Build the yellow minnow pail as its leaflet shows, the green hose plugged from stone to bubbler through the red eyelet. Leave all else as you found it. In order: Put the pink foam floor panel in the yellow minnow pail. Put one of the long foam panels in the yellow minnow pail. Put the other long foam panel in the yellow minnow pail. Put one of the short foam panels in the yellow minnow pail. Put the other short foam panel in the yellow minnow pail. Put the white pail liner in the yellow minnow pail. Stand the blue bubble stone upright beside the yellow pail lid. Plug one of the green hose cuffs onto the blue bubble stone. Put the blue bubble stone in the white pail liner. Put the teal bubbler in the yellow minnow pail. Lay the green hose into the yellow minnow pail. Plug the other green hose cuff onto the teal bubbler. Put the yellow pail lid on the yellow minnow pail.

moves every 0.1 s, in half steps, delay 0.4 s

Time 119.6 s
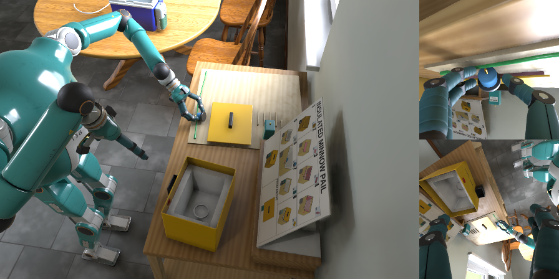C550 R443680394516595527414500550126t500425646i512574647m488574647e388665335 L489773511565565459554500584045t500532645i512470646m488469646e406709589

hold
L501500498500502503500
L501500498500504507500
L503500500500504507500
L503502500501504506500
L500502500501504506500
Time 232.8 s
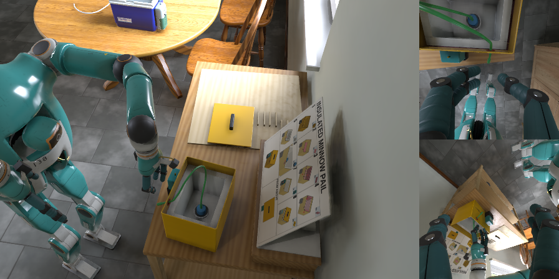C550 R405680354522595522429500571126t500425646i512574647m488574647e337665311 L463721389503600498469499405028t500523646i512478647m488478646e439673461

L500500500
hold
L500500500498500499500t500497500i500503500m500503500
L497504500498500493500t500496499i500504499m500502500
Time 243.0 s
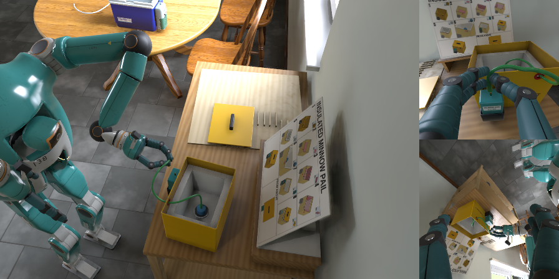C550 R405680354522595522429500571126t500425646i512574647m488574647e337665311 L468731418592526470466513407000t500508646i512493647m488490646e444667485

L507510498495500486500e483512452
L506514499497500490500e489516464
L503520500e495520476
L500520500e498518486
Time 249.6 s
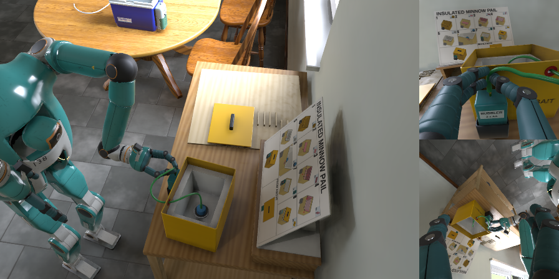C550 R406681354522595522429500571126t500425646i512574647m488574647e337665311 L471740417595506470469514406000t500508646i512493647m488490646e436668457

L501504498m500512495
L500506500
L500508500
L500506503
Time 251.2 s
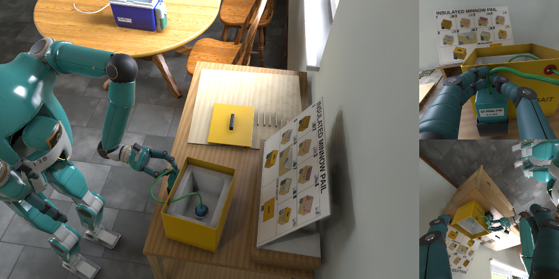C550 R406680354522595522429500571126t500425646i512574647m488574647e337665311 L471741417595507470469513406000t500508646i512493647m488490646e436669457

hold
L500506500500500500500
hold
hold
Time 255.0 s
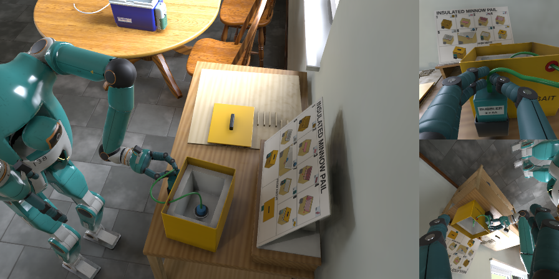C550 R406680354522595522429500571126t500425646i512574647m488574647e337665311 L471743417595505470470513406001t500509645i512492647m488490646e435671454

hold
Lt500499500
hold
hold
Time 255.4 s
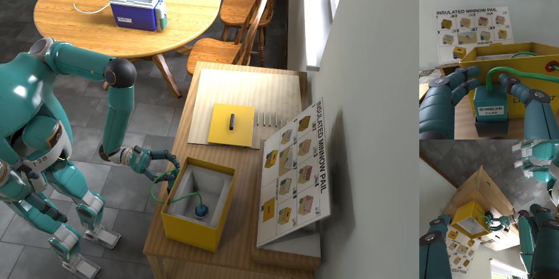C550 R406680354522595522429500571126t500425646i512574647m488574647e337665311 L471743417595504470470513406031t500525646i512476647m488477647e435671454

L481504505500500503500
L460506513
L452500517500498503500
L455490519499496504500e489492484
L473482519494490511500e487470488
L489476522491482516500e496462509
L502470524488476519500
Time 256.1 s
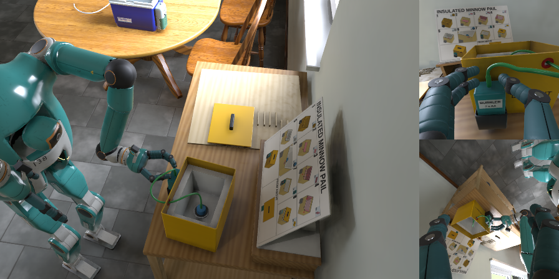C550 R406680354522595522429500571126t500425646i512574647m488574647e337665311 L467743418595506470469513406030t500524645i512477647m488477647e435672454

L508468526487476523500
L508470526487476523500
L506468525487474523500
L506468525487474523500
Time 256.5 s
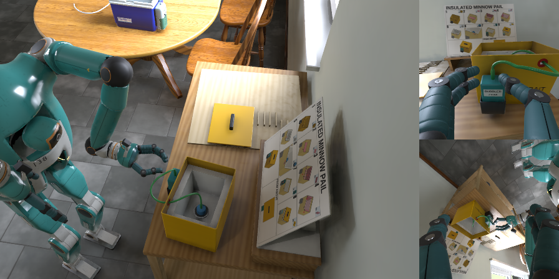C550 R405680354522595522429500571126t500425646i512574647m488574647e337665311 L460740422597512477476508403030t500524645i512477647m488477647e433667453

L509468524487476523500
L511470526487476523500
L513472530486474525500
L517478533486474525500
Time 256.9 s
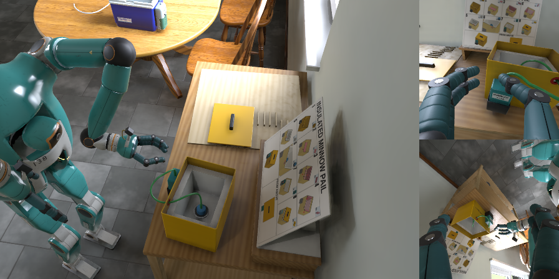C550 R406681354522595522429500571126t500425646i512574647m488574647e337665311 L462734429596527493494496400030t500524645i512477647m488477647e436657464

L523482535487476523500
L528488539487476523500
L530490540486476522500
L533490540486474522500
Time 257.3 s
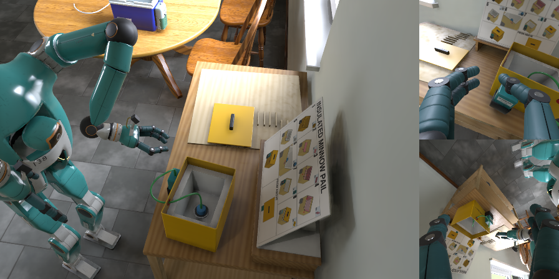C550 R406681354522595522429500571126t500425646i512574647m488574647e337665311 L463728434591541505511487401030t500524645i512477647m488477647e436650477

L533490540487474523500
L531490541487476523500
L530490543487476523500
L532490544487476523500
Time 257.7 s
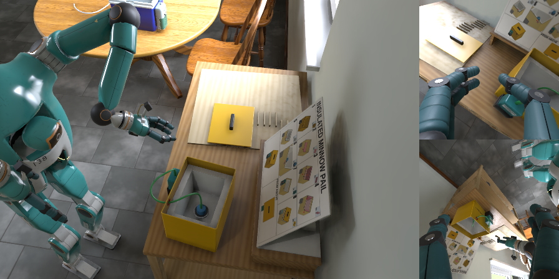C550 R406681354522595522429500571126t500425646i512574647m488574647e337665311 L469725443579559517535481408030t500524645i512477647m488477647e437647492

L533492543487476523500
L534492541486476525500
L534490541487474523500
L533490543487474523500
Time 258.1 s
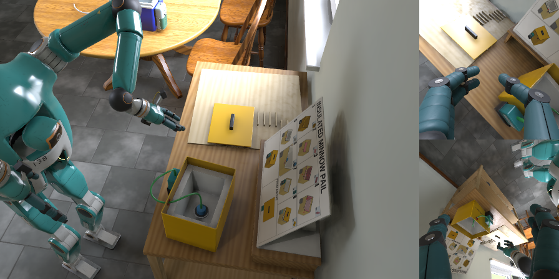C550 R406681354522595522429500571126t500425646i512574647m488574647e337665311 L475723452563574524555480419030t500524645i512477647m488477647e436647505

L531492541487476523500
L532492544487476523500
L532490544487476523500
L531492541489476522500
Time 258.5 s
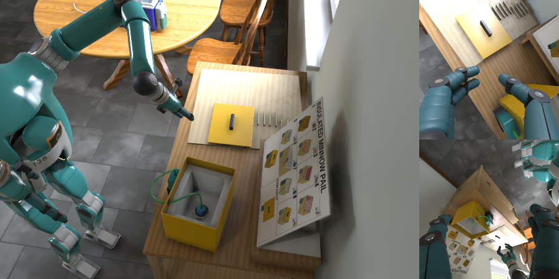C550 R406681354522595522429500571126t500425646i512574647m488574647e337665311 L482721461544586526572484432030t500524645i512477647m488477647e435649514

L529492537488478519500
L523494530491482516500
L514496521494488511500
L506498509
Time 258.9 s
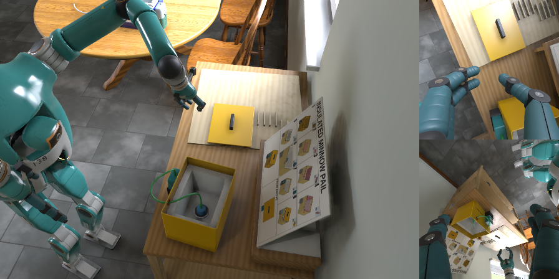C550 R406681354522595522429500571126t500425646i512574647m488574647e337665311 L488719471523594524585492448030t500524645i512477647m488477647e434651519

L502500501
L500500500500500500500
hold
hold
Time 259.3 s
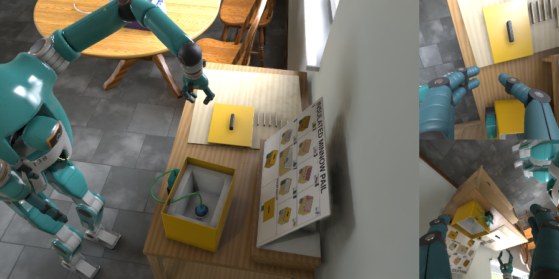C550 R406681354522595522429500571126t500425646i512574647m488574647e337665311 L493718477509598519592499460030t500524645i512477647m488477647e435654519

B507498505
B519494514
B533491524
B544488531
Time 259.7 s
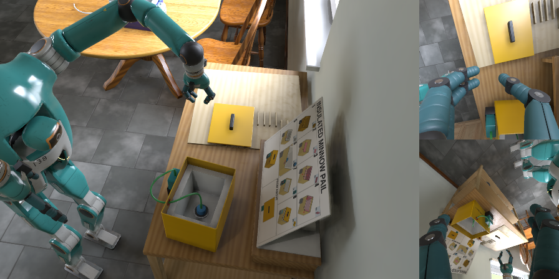C550 R406681354522595522429500571126t500425646i512574647m488574647e337665311 L493718478508598519592500461030t500524645i512477647m488477647e436654519

L509504494 B553486537
B558485541
B560484543
B558485542
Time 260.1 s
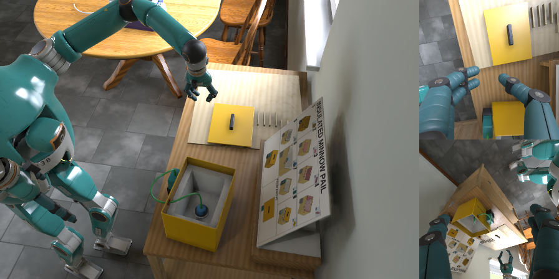C550 R414680352522595522427501568126t500425646i512574647m488574647e347665306 L496718479508598519593499464030t500524645i512477647m488477647e438654518

B553486538
B544488532
B533491524
B521494516
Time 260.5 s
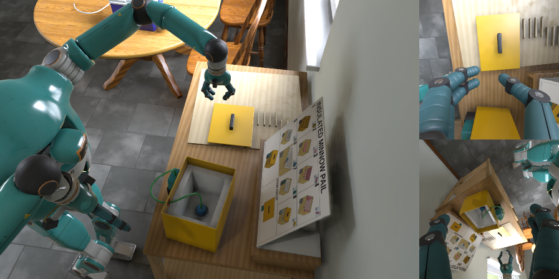C550 R445681346518595525419500559126t500425646i512574647m488574647e383665293 L512718482505598520597500476030t500524645i512477647m488477647e448654514

hold
hold
hold
hold
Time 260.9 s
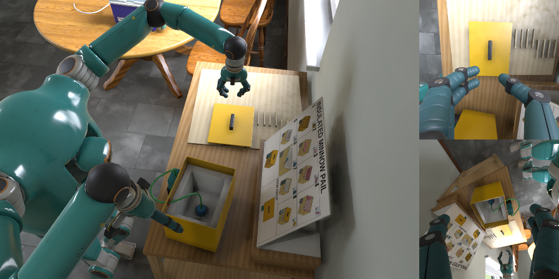C550 R471681344515595527414500550126t500425646i512574647m488574647e414665286 L524719486503598520599500485030t500524645i512477647m488477647e457654512

hold
hold
hold
hold
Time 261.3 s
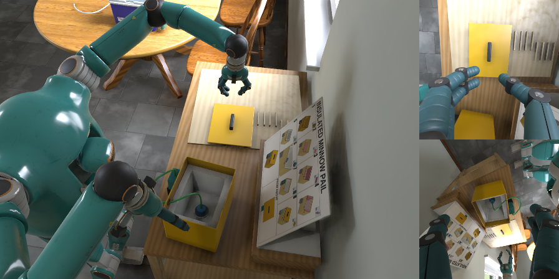C550 R472680345516595527413500549126t500425646i512574647m488574647e417665286 L524718488503598520599500486030t500524645i512477647m488477647e457654512

hold
hold
L501514506t500505500i500495500m500495500
L502532511t500510500i500490500m500490500
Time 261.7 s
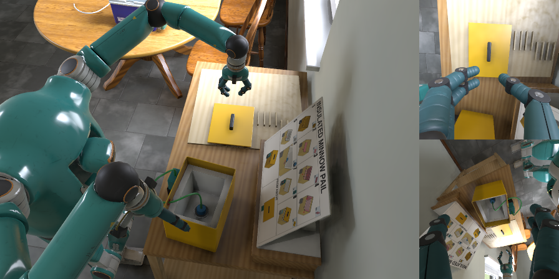C550 R472681345515595527413500549126t500425646i512574647m488574647e417665285 L524718487503598520599500486030t500524645i512477647m488477647e458654512

L503552520i500491500m500491500
L506568525
L508580529
L509584527
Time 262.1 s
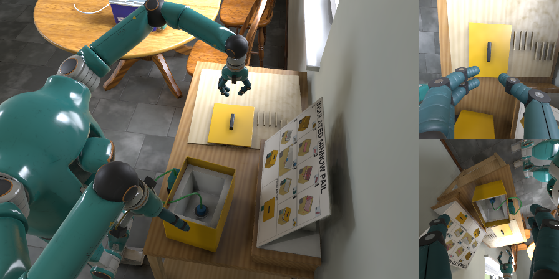C550 R472681345516595527413500549126t500425646i512574647m488574647e417665285 L524719488503598520599500486032t500525646i512476647m488476647e458655512

L507580528
L505572526
L501556521
L502536514
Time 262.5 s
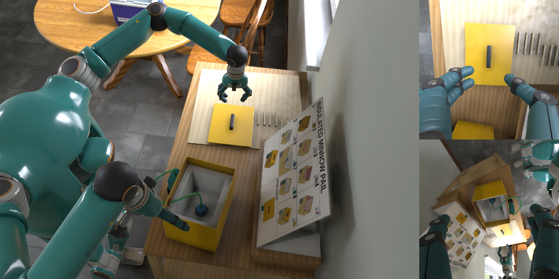C550 R472681345516595527413500549126t500425646i512574647m488574647e417665285 L525733493503598520599500487049t500534646i512467647m488467647e459660515

L502516507
L500506503
hold
hold
